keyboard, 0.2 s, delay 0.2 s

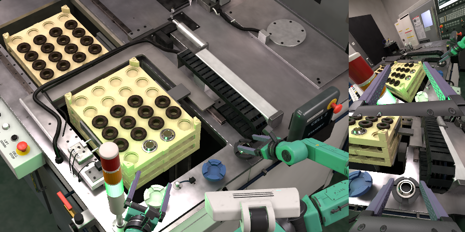R 266 1604 1144, -52 60 61, 76 0 65, 62. L -55 1314 804, 21 12 97, 92 31 -24, 80. Camera 1686, 0 79 62, 100 0 0

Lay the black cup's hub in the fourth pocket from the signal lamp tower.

R> a1 f9
